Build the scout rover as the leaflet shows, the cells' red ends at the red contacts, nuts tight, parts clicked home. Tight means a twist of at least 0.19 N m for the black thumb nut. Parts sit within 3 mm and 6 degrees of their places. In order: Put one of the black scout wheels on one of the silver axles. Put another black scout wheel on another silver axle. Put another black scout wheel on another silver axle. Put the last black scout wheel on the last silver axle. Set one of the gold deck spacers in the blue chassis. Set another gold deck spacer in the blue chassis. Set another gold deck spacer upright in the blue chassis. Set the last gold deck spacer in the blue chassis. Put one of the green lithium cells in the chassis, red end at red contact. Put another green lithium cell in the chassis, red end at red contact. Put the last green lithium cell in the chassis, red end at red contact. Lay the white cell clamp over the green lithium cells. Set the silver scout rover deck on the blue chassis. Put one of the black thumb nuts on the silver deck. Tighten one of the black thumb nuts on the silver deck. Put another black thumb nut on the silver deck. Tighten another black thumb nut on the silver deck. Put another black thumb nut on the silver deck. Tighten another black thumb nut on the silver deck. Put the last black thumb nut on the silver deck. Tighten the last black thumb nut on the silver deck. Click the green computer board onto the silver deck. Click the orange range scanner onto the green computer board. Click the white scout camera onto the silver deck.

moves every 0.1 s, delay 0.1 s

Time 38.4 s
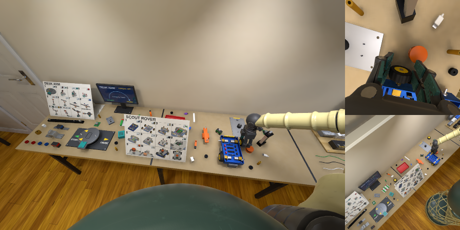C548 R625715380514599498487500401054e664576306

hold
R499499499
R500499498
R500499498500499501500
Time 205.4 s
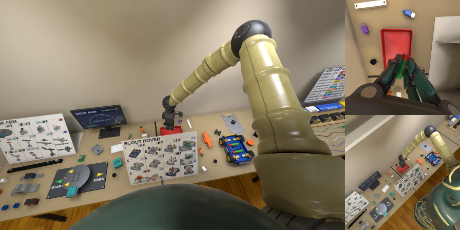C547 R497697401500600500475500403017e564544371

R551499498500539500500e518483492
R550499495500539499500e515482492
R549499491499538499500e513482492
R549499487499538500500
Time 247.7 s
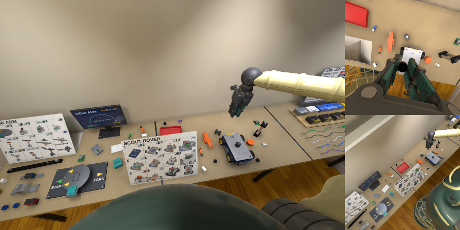C547 R589649388499600499600501509021e669563302

R508566503
R502567500501502500500
R500565499501502500500
R500563498501502500500
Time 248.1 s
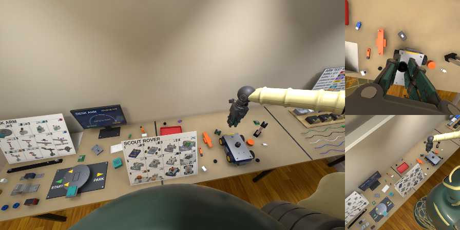C547 R594676390500600499600500506021e666567309

R500553498
R500539499
R500523499
R500509499
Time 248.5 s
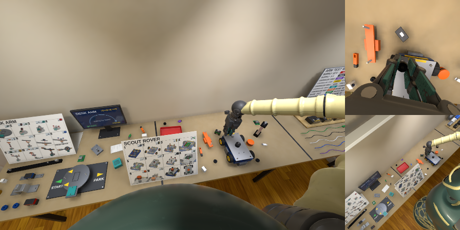C547 R594699390500600500600500504021e660571318

hold
hold
R500500500
hold
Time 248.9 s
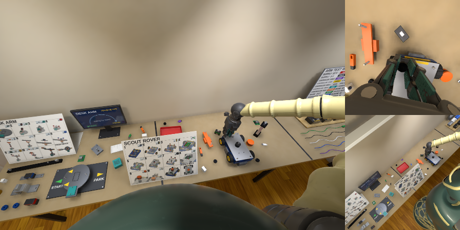C547 R594701390500600500600500504021e660571319

R499502499
R499504499
R499504499
R499504499
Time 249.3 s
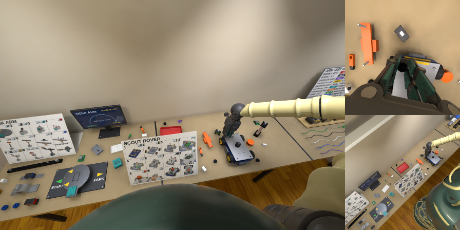C547 R594702390500600500600500504021e659572320

R499504499e500504500
R499503500
hold
hold
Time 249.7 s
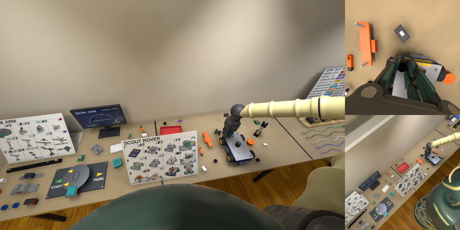C547 R594703390500600500600500504021e659572320

hold
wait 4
R499499499500512500500
R499499499500525500500
R499499499500537500500
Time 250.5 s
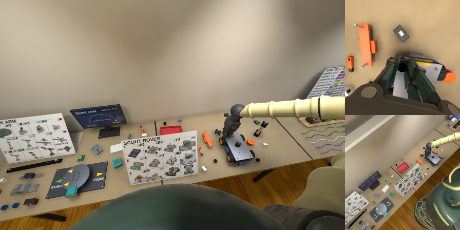C547 R594703390500600500600500497021e659572320

R499499499500545500500
R499499499500549500500
R500500499500550500500e503505496
R499500499500550500500
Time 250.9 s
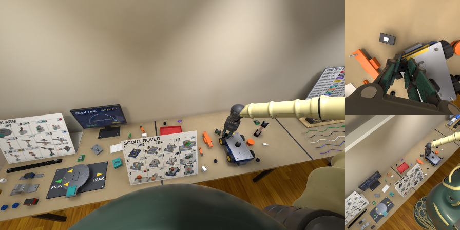C547 R594703389500600500578500438021e659572320

R499500499500550500500
R499500499500550500500
R499500499500550500500
R500500500500550500500
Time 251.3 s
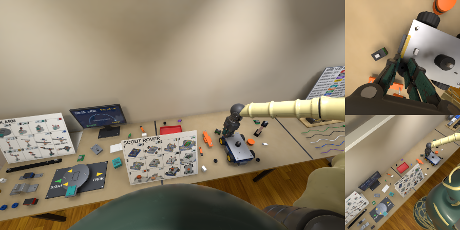C547 R594703389500600500514500401021e660573319

R499500500500550501500e502505498
R499500500501550500500
R499500500501550500500
R499500500500550500500
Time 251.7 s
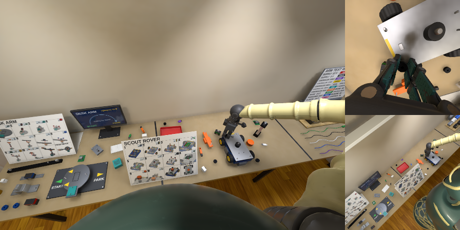C547 R594705390501600500442500419021e660576319

R499500500500550500500
R500500500501550500500e502505497
R500500500501550500500
R500500500501550500500
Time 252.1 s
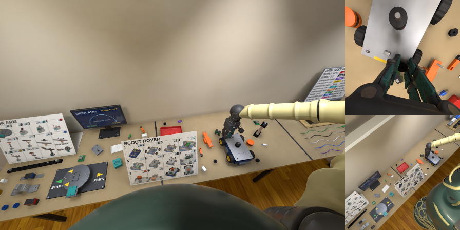C547 R594704389500600500402500481021e661576318

R500500500500550500500
R500500500500550500500
R500500500501550500500e503505497
R500500500500550500500
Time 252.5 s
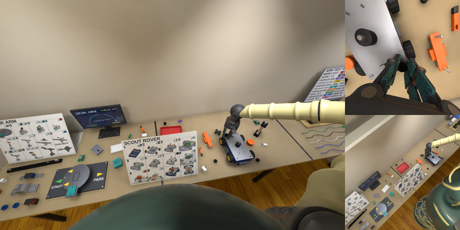C547 R594704389500600500416500554021e661577318

R500500500500550500500
R500500500500550500500
R500500500500550500500
R500500500500550499500
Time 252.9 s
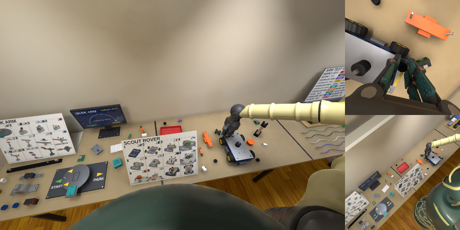C547 R594704390500600500476500597021e662578317

R500500500500549500500e501504497
R500500500500537500500
R500500499500517500500
hold
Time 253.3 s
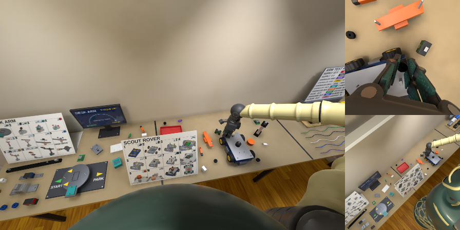C547 R594703390500600500543500590021e662578316

hold
R500500499500488499514
R500500499500474499510
R500500500500462500500
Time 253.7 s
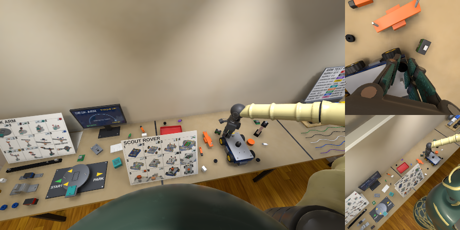C547 R594703390500600500540500592022e662578316

R499499500500453500500
R499499500500450500500
R499499500500449500500e500499501
R499499500500449500500
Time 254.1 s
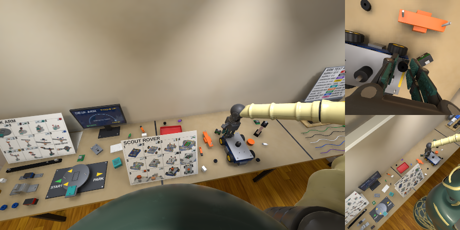C547 R594703389500600500475500597031e661577317

R499499499500449500500
R499499499500449500500
R499499500500449500500e501500499
R500499499500449499500
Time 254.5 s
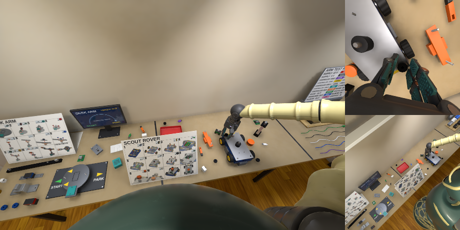C547 R594703390500600500414500552031e661576317

R500500499500449499500
R499499500500449500500
R499500500500449500500
R499499500500450500500
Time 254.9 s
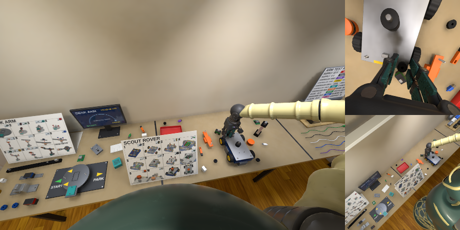C547 R594703389500600500403500477031e661575318

R500500500500450500500e501499499
R500500500500449500500
R500500499500449500500
R499499500500449500500
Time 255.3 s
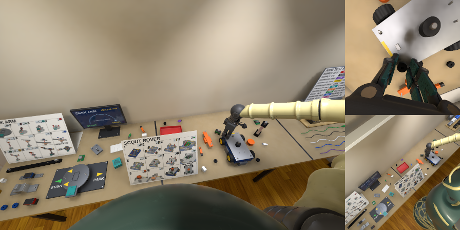C547 R594704389500600500446500416031e660575318

R499499500500449499500
R499499500500449499500e500499500
R499499500500449500500
R500500499499450500500
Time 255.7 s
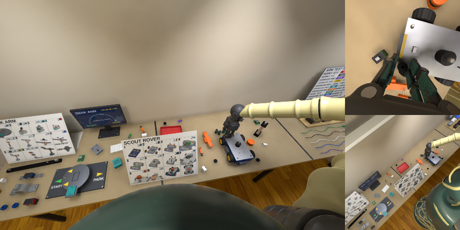C547 R594703390500600501521501402031e660573319

R500499500499450500500
R499499500500449500500
R499499500501448500500
R499500499500449499500e499498502
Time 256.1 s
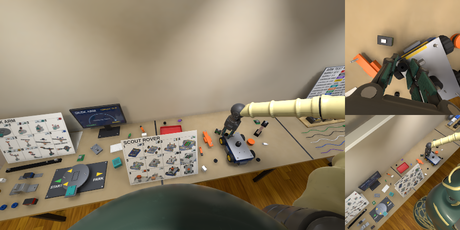C547 R594702389500600500583500445031e659571320

R499500500500450499500
R499500500500449500500
R500500500500449500500
R500499500500459500500e499500501
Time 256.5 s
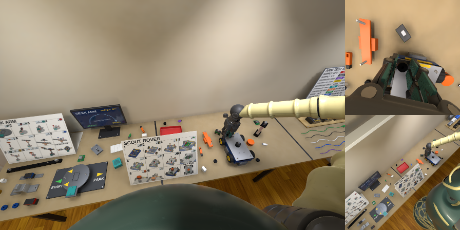C547 R594704389500600500598500519031e659571321

R500499499500479500500
hold
R499499500
hold
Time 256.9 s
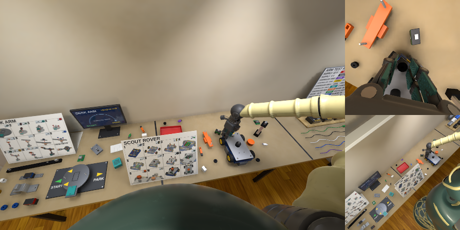C547 R594703389500600500584500554031e659571321

hold
hold
hold
R499499499
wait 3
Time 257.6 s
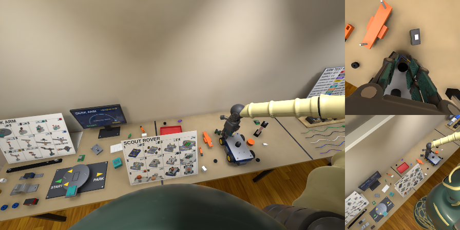C547 R594703389500600500584500554031e659571321

R500500500500512500483
R500500500500525500500
R500499500500537500500
R500499499500546500500e503504496
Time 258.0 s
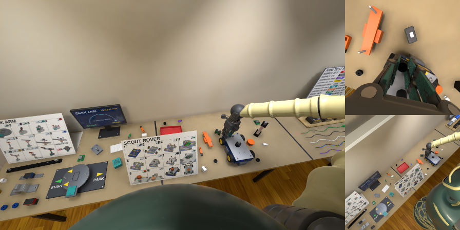C547 R594703389500600500595500531021e659571321

R499499499500550500500
R499499499500551500500
R499499499500551500490
R499499499500551500500
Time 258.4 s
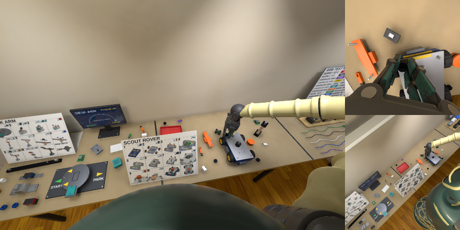C547 R594703389500600500590500457021e659572320

R499499499500552500500e502503498
R499499499500551500500
R499499499500551500500
R499499499500551500500
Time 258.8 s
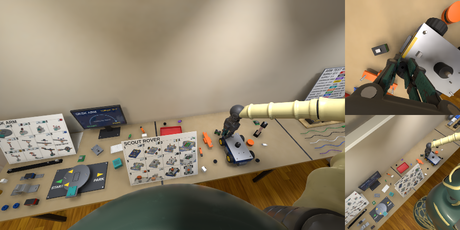C547 R594705389500600500534500406021e659574320

R499499499500551500500e502505497
R499499499500550500500
R499499499501550500500
R499499499501551500500
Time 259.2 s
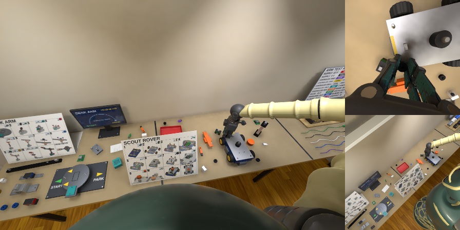C547 R594703389500600500459500409021e660574319

R499500499500551500500
R500500499500551500500e503505496
R500500499501551500500
R500500499500551500500
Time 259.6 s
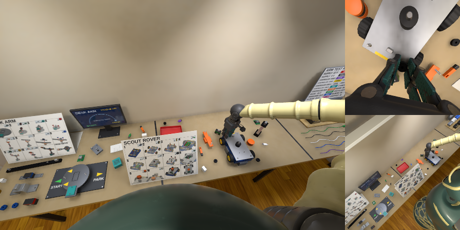C547 R594703390500600500407500464021e661575318

R500500499500551500500
R499500499500551500500
R500500500500551500500
R500500500500550500500
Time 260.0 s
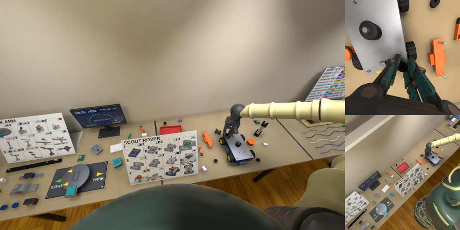C547 R594703390500600500408500540021e661576318

R500499499500551500500e503504497
R499499499500551500500
R499499499500551500500
R499499499500551500500
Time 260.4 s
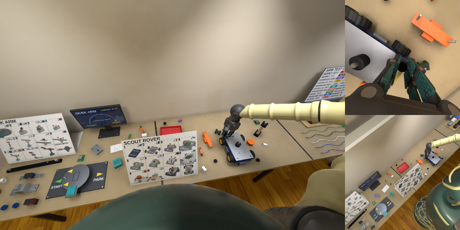C547 R594704389500600500462500592021e661577317

R499499499500551500500
R499499499500551500500
R499499499500541500500
R499499499500521500500
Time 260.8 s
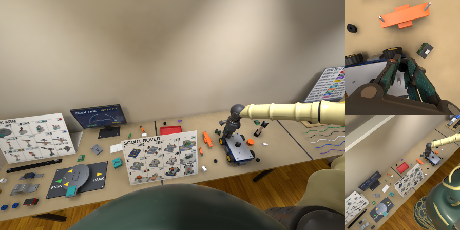C547 R594704389500600500536500593021e661578317

hold
hold
R499499499500488500514
R499499499500474500510
